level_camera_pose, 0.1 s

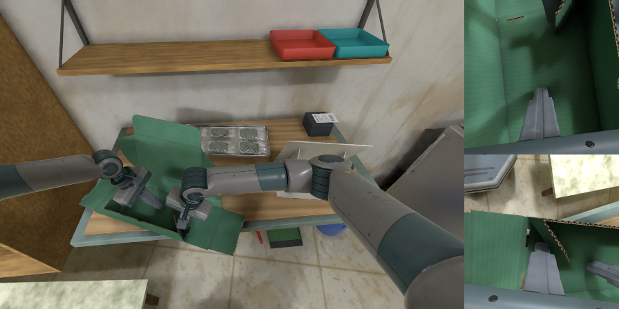R -167 676 324, -29 96 5, -91 -29 30, 0. L -278 690 399, 33 95 3, -28 12 -95, 0. Base. Head 0 46. Camera 1540, 0 72 69, 100 0 0
R458669331471596505409471530000 L431673350533595503472512405000 B500500500 E500500

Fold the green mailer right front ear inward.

R453669330469595503410469530000 L431676349533594502471512405000
